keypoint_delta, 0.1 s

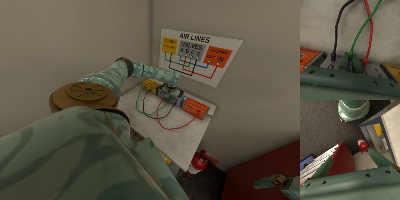R 364 402 -17, 0 100 0, -52 0 85, 110. L 142 531 522, 3 100 4, -77 0 64, 14. Base. Head 59 45. Camera 587, 0 70 71, 100 0 0

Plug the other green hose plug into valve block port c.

L502500504513499491492499509 B500500500 E500500
